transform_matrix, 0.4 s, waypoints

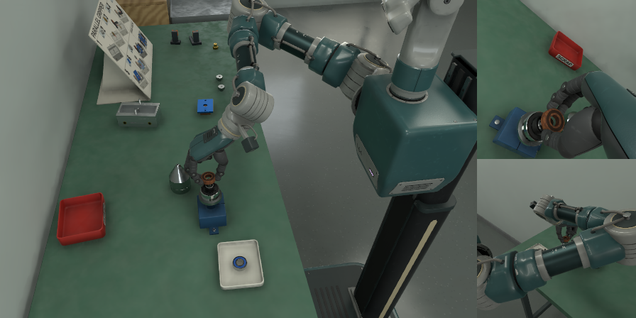R 467 -37 149, 0 0 -100, 100 0 0, 26, tips 16 26 124, 25 66 125, 7 68 125, -10 42 56, -22 42 51. Base. Camera 474 609 821, -9 -72 -69, -99 13 -1
matrix: 0.000 1.000 0.001 0.467 1.000 0.000 -0.002 -0.037 -0.002 0.001 -1.000 0.149; gripper: 0.026; thumb: 0.016 0.026 0.124; index: 0.025 0.066 0.125; middle: 0.007 0.068 0.125; ring: -0.010 0.042 0.056; little: -0.022 0.042 0.051
base: 0.000 0.000 0.000

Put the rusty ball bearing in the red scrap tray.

matrix: -0.001 1.000 0.001 0.466 1.000 0.001 -0.003 -0.038 -0.003 0.001 -1.000 0.161; gripper: 0.011; thumb: 0.020 0.063 0.108; index: 0.021 0.046 0.118; middle: 0.006 0.049 0.118; ring: -0.010 0.043 0.056; little: -0.021 0.041 0.051
